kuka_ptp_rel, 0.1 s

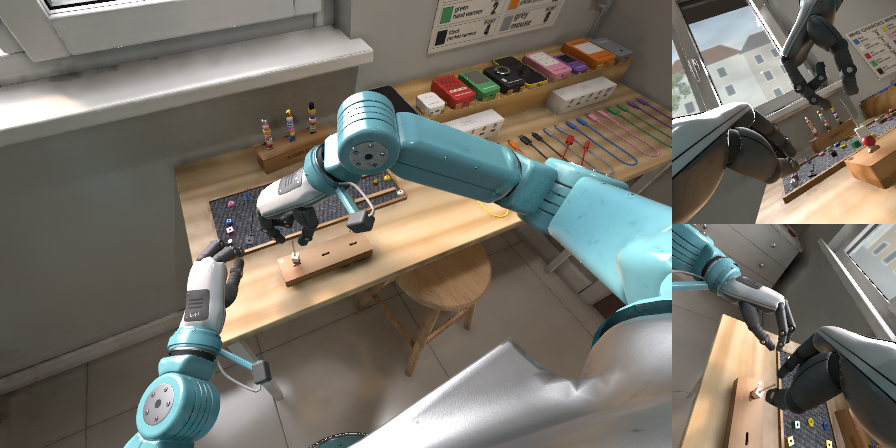R joints 52 43 -47 124 58 -75 7, 451 -115 103, -1 0 -100, 57 82 0, 9, tips 15 29 125, 15 64 125, 7 43 73. L joints 12 16 -46 109 -59 -21 80, 485 -27 59, 64 -49 -59, -60 15 -78, 2, tips 15 -38 124, 21 -55 125, 4 -56 125. Torso joints 228. Base. Camera 166 -36 523, 52 -29 -80, -49 -87 0

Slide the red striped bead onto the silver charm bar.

R: PTP_REL {A1 0.67, A2 -0.02, A3 0.28, A4 0.08, A5 0.66, A6 -0.59, A7 0.16}
R: GRIP(9.0)
